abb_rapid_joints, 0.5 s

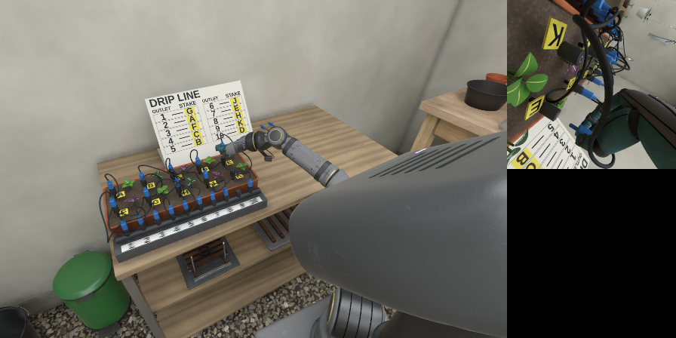R joints 45 75 98 66 -35 42 -123, 691 77 1003, 90 22 -37, -24 97 0, 7, tips 13 28 104, 17 48 106, 3 48 106. Torso joints 416. Base. Camera -78 302 1544, 71 -32 -63, -41 -91 0
MoveAbsJ [45.0,75.2,97.9,65.8,-34.5,42.4,-122.5], vmax, fine, tool0;
g_MoveTo 7.5;
Set_thumb [13.1,27.9,104.3];
Set_index [17.3,47.8,105.7];
Set_middle [3.4,48.1,105.6];
Set_torso [416.1];
Set_base [0.0,0.0,0.0];

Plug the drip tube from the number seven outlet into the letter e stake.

MoveAbsJ [45.6,76.4,97.4,67.2,-34.8,41.1,-123.2], vmax, fine, tool0;
g_MoveTo 0.0;
Set_thumb [14.8,44.7,98.2];
Set_index [16.7,35.2,100.7];
Set_middle [3.7,41.9,102.8];
